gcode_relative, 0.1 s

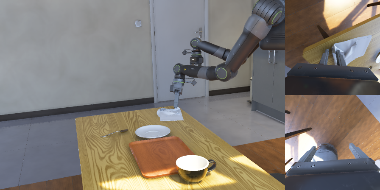R 597 -202 884, 0 0 -100, 0 -100 0, 110. L 571 185 774, -1 38 -93, -34 87 36, 25. Camera -158 1711 1271, 51 -82 -24, -86 -52 -6

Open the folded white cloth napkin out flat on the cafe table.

T2 G91 G1 X0.7 Y1.1 Z12.8 A-0.2 B-0.1 C0.8 S24.6
